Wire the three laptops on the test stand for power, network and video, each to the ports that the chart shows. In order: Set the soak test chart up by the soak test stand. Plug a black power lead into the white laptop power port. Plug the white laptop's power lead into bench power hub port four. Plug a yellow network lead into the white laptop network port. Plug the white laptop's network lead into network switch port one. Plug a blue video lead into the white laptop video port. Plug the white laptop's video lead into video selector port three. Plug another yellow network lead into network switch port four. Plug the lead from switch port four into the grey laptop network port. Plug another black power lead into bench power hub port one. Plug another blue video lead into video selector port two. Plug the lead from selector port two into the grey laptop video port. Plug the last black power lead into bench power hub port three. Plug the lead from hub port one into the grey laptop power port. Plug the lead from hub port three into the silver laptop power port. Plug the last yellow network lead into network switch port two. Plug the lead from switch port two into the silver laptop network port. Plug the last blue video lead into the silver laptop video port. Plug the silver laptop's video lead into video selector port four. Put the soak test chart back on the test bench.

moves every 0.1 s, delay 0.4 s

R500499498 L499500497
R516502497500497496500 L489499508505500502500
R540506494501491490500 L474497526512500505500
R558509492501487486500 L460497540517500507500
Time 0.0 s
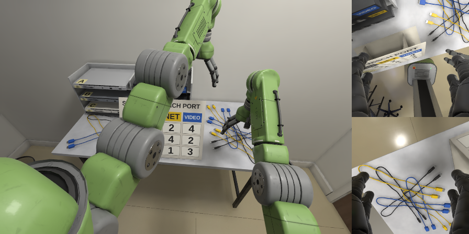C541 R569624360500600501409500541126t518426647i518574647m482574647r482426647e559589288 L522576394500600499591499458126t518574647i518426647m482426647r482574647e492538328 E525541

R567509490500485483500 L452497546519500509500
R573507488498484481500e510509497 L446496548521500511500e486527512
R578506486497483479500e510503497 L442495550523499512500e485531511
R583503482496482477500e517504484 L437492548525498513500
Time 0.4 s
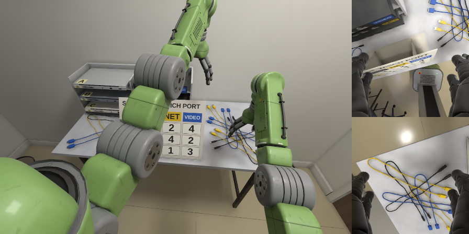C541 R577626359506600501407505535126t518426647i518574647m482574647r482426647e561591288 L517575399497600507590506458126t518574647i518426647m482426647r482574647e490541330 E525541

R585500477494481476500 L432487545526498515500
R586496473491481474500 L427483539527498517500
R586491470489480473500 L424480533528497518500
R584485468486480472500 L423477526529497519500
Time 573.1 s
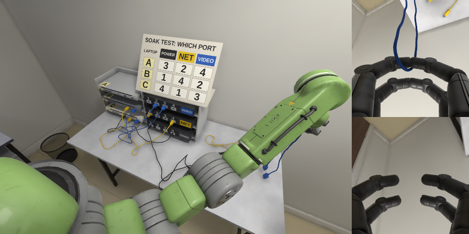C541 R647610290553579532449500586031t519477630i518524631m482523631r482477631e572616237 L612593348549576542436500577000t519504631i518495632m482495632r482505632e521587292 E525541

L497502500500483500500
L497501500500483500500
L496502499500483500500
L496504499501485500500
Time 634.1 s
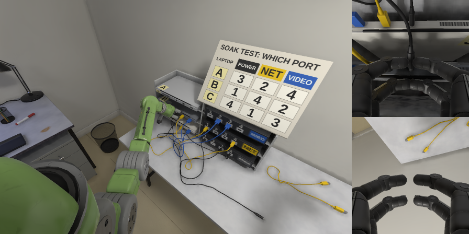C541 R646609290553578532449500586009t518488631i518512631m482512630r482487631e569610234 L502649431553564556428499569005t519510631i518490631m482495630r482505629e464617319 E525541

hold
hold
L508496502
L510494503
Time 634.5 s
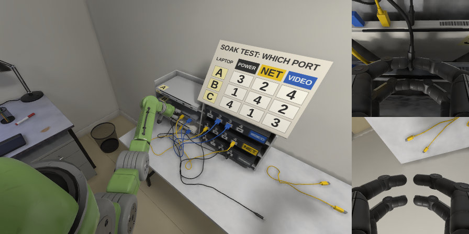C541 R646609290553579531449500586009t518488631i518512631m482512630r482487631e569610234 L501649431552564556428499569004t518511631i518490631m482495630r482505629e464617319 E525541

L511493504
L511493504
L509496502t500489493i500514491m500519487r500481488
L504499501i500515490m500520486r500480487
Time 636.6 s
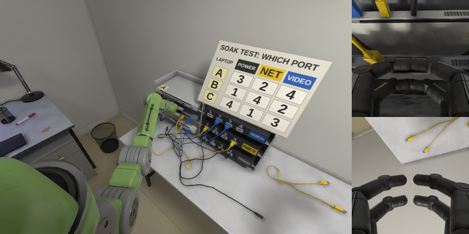C541 R647609290553578532449500586009t518488631i518512631m482512630r482487631e569610235 L505647435552565556427499569000t519505627i518495627m482495630r482505630e466614323 E525541

hold
L513503510t499486492
hold
L513502510
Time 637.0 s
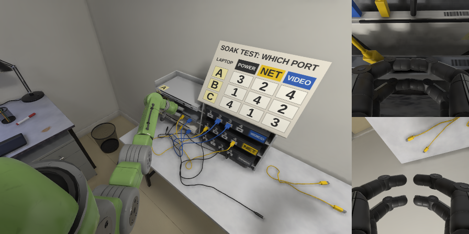C541 R647609291553578532449500586009t518488631i518512631m482512630r482487631e570610236 L506647436552565556427499569000t519505626i518495626m482495630r482505630e466613325 E525541

L511501508
L509501506i500523485
Lt500486492
hold
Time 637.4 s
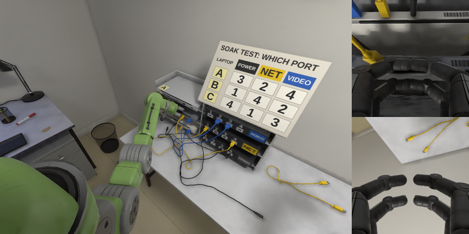C541 R647608291553578532449500586009t518488631i518512631m482512630r482487631e570610236 L506647436551565555427499568000t519505626i518495626m482495630r482505630e467613325 E525541

hold
hold
L509502505
L507502503
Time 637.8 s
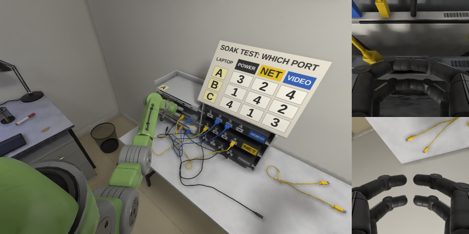C541 R647609290553578532449500586009t518488631i518512631m482512630r482487631e570610235 L505647435551565556427500568000t518505626i518495626m482495630r482505630e466614323 E525541

L503502500
L499501495
L492501489t500486491
L485500484t500485489i500523482
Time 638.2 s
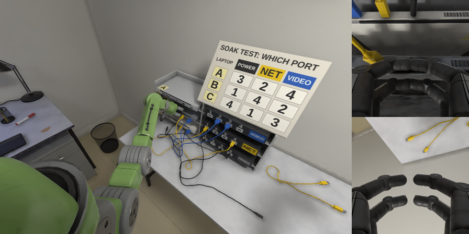C541 R647609290553578532449500586009t518488631i518512631m482512630r482487631e570610235 L505647435552565556427499568000t518505627i518495627m482495630r482505630e466614323 E525541

L480495480
L479490479
L480488480
L481488481
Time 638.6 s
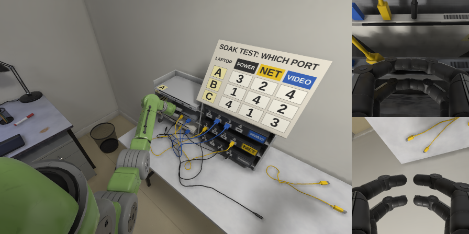C541 R646609290553579531449500586009t518488631i518512631m482512630r482487631e568610233 L502647432552564556427499569000t518505628i518496628m482495630r482505630e463616319 E525541

L482488482
L483488483
L487490486
L490493490
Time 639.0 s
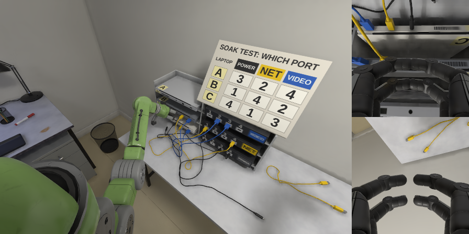C541 R646609290553579532449500586009t518488631i518512631m482512630r482487631e569610234 L494644423552564556427499569000t518505628i518496628m482495630r482505630e460620313 E525541

hold
hold
hold
hold
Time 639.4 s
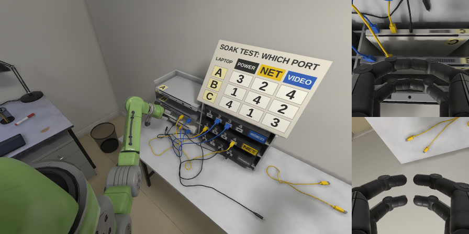C541 R646609290553579531449500586009t518488631i518512631m482512630r482487631e568610233 L487640417552564556427499569000t518505628i518496628m482495630r482505630e457622307 E525541

L495494494t500485489r500474479
L490490489t500491494i500515489m500518486r500482486
L484493484498498502500t500503500i500499498m500501496r500499496
L480502481494495505500t500512503i500487502m500488500r500512500
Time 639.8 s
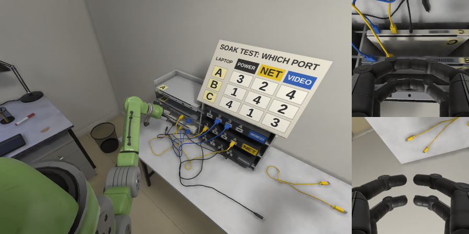C541 R646609290553579531449500586009t518488631i518512631m482512630r482487631e569610234 L487639416552564556427499569000t518505628i518496628m482495630r482505630e457622307 E525541

L478519483490492509500t500512503i500486502m500487501r500513501
L479535489487490511500t500508501i500489503
L490543500487491509500
L502543510490493507500
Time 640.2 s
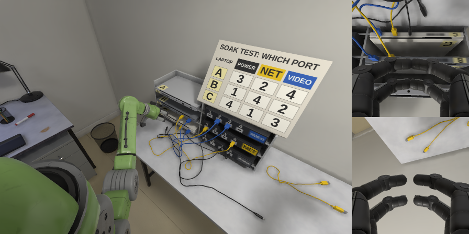C541 R646609290553579532449500586009t518488631i518512631m482512630r482487631e569610233 L482637412550566556426499567000t518508629i518495628m482494629r482506629e456622304 E525541

L513539519494495504500
L519533523498498502500
L517524520
L512515513
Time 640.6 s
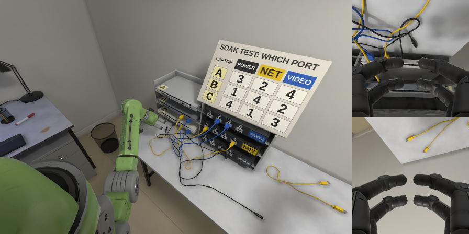C541 R646609290553579532449500586009t518488631i518512631m482512630r482487631e569610234 L475650409535580549419500558019t518518631i518482631m482483631r482518630e457623303 E525541

L506506505
hold
L501498499
hold
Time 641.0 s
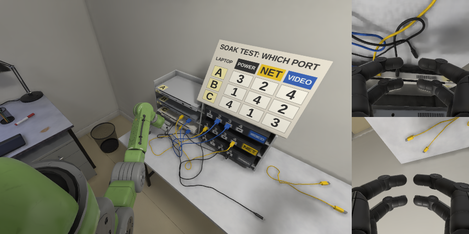C541 R646609290553579531449500586009t518488631i518512631m482512630r482487631e568610233 L481666418530584546417500555020t518518630i518482631m482482631r482518630e460622311 E525541

hold
hold
L501503502503499498500
L502507506507499496500
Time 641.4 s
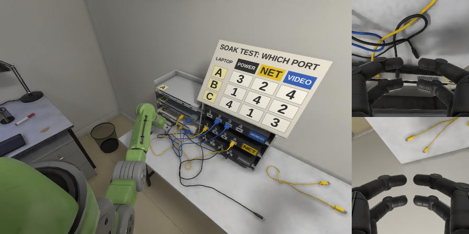C541 R646609290553579532449500586009t518488631i518512631m482512630r482487631e568610233 L482667419530583546417500555020t518518630i518482631m482482631r482518630e461622312 E525541

L503512509512499493500
L505515511515498490500
L505518511515498490500
L504517510513498492500
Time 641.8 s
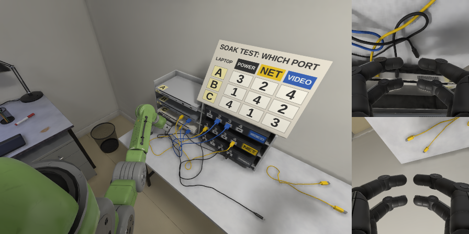C541 R646609290553579531449500586009t518488631i518512631m482512630r482487631e568610233 L483668420531582549416500554020t518518630i518482631m482482631r482518630e461622311 E525541

L502515506509499495500
L501513503
L501511500i500499500
L501508499
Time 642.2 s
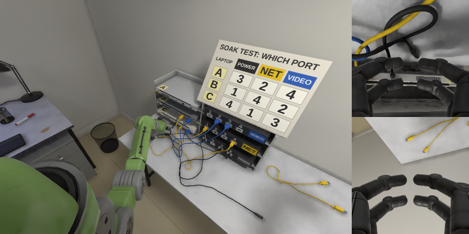C541 R646609290553579532449500586009t518488631i518512631m482512630r482487631e569610234 L485674425539566564415500553020t518518630i518482631m482482631r482518630e460629308 E525541

L500506499
hold
hold
hold
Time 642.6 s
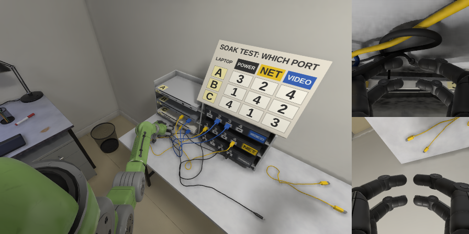C541 R646609290553579532449500586009t518488631i518512631m482512630r482487631e568610234 L486678427541561567415500552020t518518630i518482630m482482631r482518630e459631307 E525541

L500503499t500495500i500504500m500505500r500495500
L500502499
Li500504500m500505500r500495500
Lt500497500i500504500m500505499r500495500
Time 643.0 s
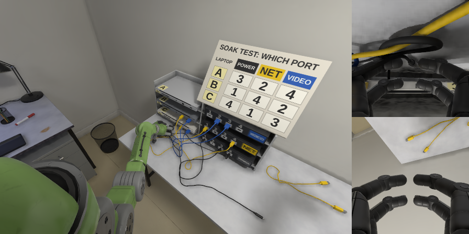C541 R646609290553579532449500586009t518488631i518512631m482512630r482487631e569610234 L486679427541561568415500552020t518518630i518481630m482482631r482518630e459631308 E525541

Li500504500m500506499r500495500
Lt500497500i500504500r500495500
Lt500497500i500504500m500505499r500495500
Lt500496500i500504500m500505499r500495500
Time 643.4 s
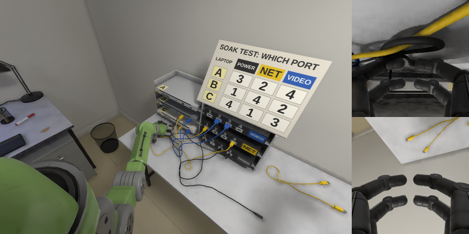C541 R646609290553579532449500586009t518488631i518512631m482512630r482487631e568610234 L486679427541561567415500552013t518513630i518484630m482485631r482514630e459631308 E525541

Lt500501500i500502500m500505500r500495500
L499502498i500499500m500505500r500495500
L498502494m500506500r500495500
L498501490m500507499
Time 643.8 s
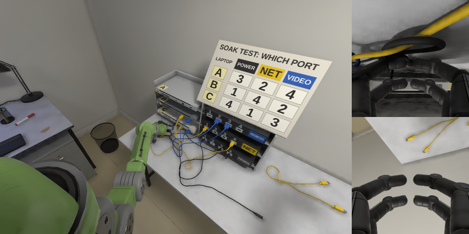C541 R646609290553579532449500586009t518488631i518512631m482512630r482487631e568610234 L486679427541561568415500552006t518510631i518488630m482489631r482507631e459631308 E525541

L498502488m500507498
L498502488m500508498
L498503491t500496498i500506497m500508494r500492494
L498503494t500492496i500511494m500514490r500486490
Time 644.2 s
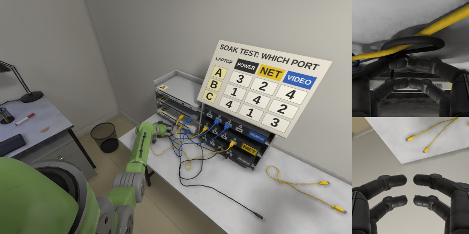C541 R646609290553579531449500586009t518488631i518512631m482512630r482487631e568610234 L486679426541561568415500552008t518511631i518487631m482492633r482504632e459631307 E525541

Lt500490494i500515491m500518486r500481486
hold
Li500513493m500518488r500482488
Lt500497497i500508495m500511492r500490492
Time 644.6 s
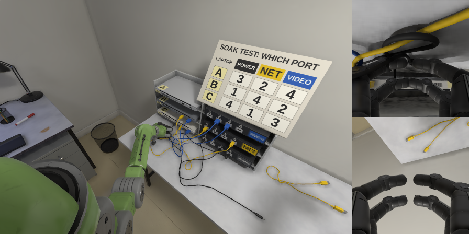C541 R646609290553579532449500586009t518488631i518512631m482512630r482487631e568610234 L485678423541561568414500552006t518510630i518488630m482493633r482504633e459633303 E525541

Lt500505500i500499499m500498496r500504497
Lt500510503i500492501m500489499r500514499
Lt500511503i500490502m500489500r500514500
Lt500506501i500490502
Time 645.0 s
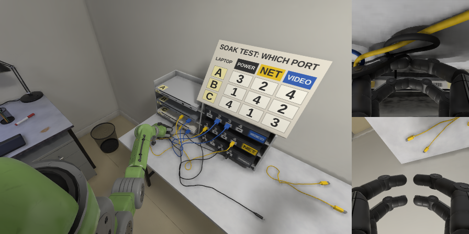C541 R646609290553579532449500586009t518488631i518512631m482512630r482487631e568610234 L485678423541561568414500552001t518508629i518490629m482493632r482503631e459633303 E525541

Li500493502
Li500494501
hold
hold
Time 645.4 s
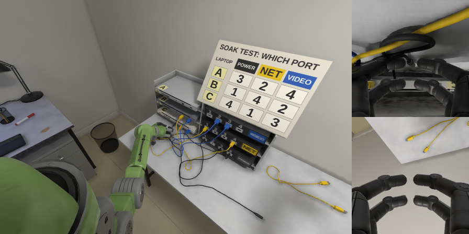C541 R646609290553579532449500586009t518488631i518512631m482512630r482487631e568610234 L485678423541561568414500552017t518518631i518484630m482484630r482516630e459633303 E525541

Li500498501
hold
Li500499501
hold
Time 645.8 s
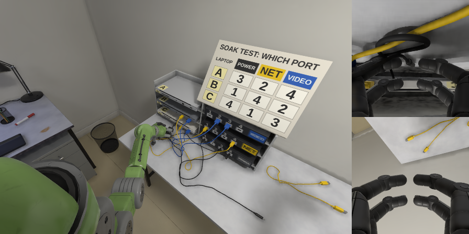C541 R646609290553579532449500586009t518488631i518512631m482512630r482487631e568610234 L485678423541561568414500552023t518519631i518480631m482482631r482518630e459633303 E525541

Li500499501
Li500500501
L500503497
L500504500
L501505503
L501504505i500500499
L501503506
L501503504i500500501
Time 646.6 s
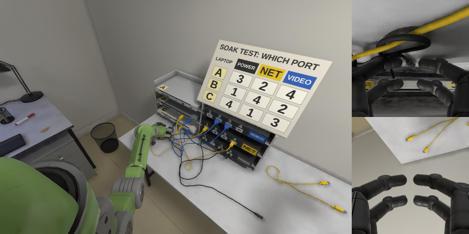C541 R646609290553579532449500586009t518488631i518512631m482512630r482487631e568610234 L485678423541561568415500552022t518518631i518481631m482482631r482518630e459633303 E525541

hold
hold
hold
L500498499t501501501
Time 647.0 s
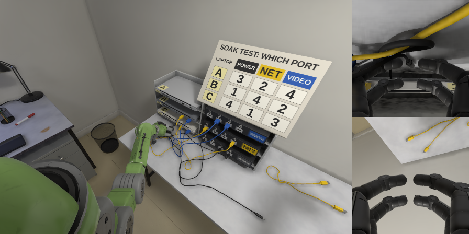C541 R646609290553579532449500586009t518488631i518512631m482512630r482487631e569610234 L486679426541561567415500552020t518518630i518481630m482482631r482518630e459632306 E525541

L500491498498500502500i500500502
L499482495494500504500
L496476492490500506500
L494475489486500509500
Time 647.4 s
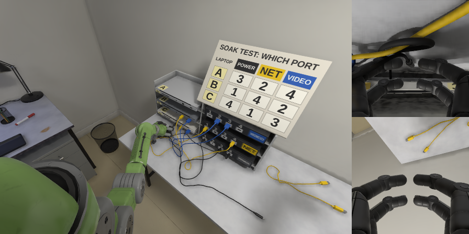C541 R646609290553579532449500586009t518488631i518512631m482512630r482487631e569610234 L486679426541561567415500552020t518518630i518482630m482482630r482518630e459632307 E525541

L493478488484500510500t499500499i500500499
L494483491487500508500
L496489494491500505500
L498495496495500503500
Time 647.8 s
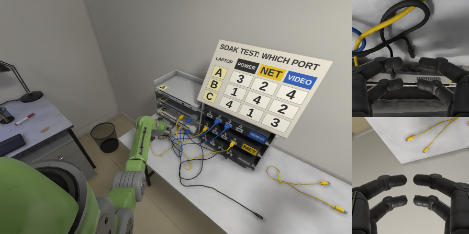C541 R646609290553579531449500586009t518488631i518512631m482512630r482487631e568610233 L485672423537571560415499552021t519519631i518481632m482482630r482518630e460629307 E525541

hold
hold
hold
L502502502503502498500
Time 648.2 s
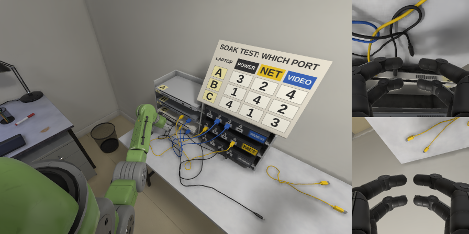C541 R646609290553579531449500586009t518488631i518512631m482512630r482487631e568610234 L482667420529582549415499552021t518519630i518481631m482482630r482518630e461622312 E525541

L504506506506504496500
L506512509510507493500
L508515512514510490500
L508517512514510489500
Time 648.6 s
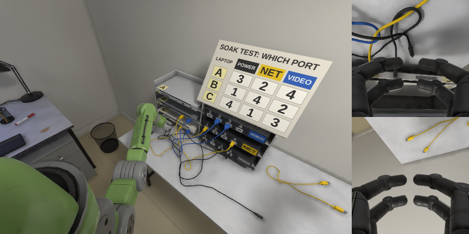C541 R646609290553579532449500586009t518488631i518512631m482512630r482487631e568610233 L482667420528583547415499552021t518519630i518481631m482482630r482518630e461622312 E525541

L506516511513508490500
L504515506508505494500
L502514502504502497500
L502511500
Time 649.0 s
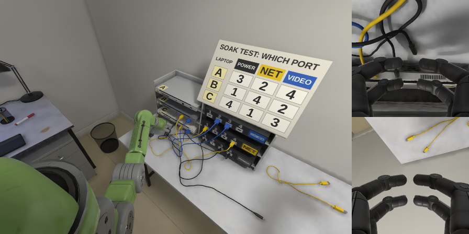C541 R646609290553579532449500586009t518488631i518512631m482512630r482487631e568610233 L486672425544571555422500562021t518519630i518481631m482482630r482518630e459625312 E525541

L501509499
hold
Lm500499501
L501504499
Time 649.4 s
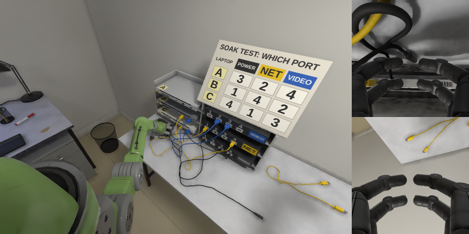C541 R646609290553579532449500586009t518488631i518512631m482512630r482487631e569610233 L488677427552562558426500567021t518519630i518482631m482482630r482518630e457627314 E525541

hold
hold
Lt500497500i500502500m500501501r500498500
Lt500495500i500505500m500504501r500496500
Lr500496501
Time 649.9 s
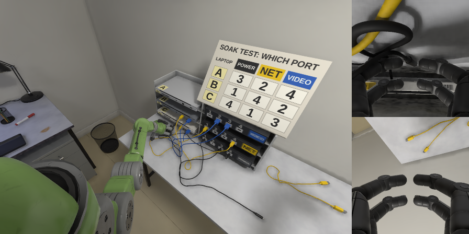C541 R646609290553579532449500586009t518488631i518512631m482512630r482487631e569610234 L488679428553561559426500567021t518519630i518482630m482482630r482518630e457627315 E525541

Lt500497500m500504500r500496500
Lt500497500i500505500m500504500r500495500
Lm500504501r500495500
Lt500497500m500504500r500495500
Lt500502500i500500501m500504500r500495500
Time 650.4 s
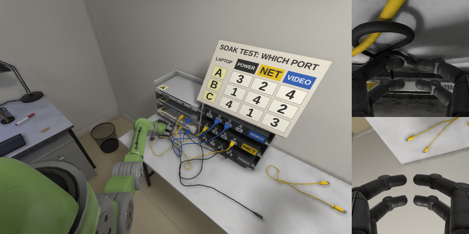C541 R646609290553579532449500586009t518488631i518512631m482512630r482487631e569610234 L488679428553561559426500567014t518514630i518484630m482485630r482515630e457627315 E525541

Lm500505500r500495500
Lr500495500
Lm500505500r500495500
Lm500505500r500495500
